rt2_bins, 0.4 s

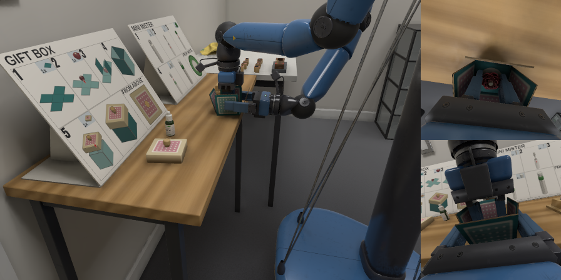R 432 -37 42, 100 1 4, 1 -100 0, 94. L 439 -36 18, -1 -1 -100, 0 -100 1, 37. Base. Camera 276 847 354, 22 -86 -45, -97 -24 -2

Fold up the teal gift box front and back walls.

0 128 128 128 128 128 128 0 128 128 126 128 128 128 171 128 128 128
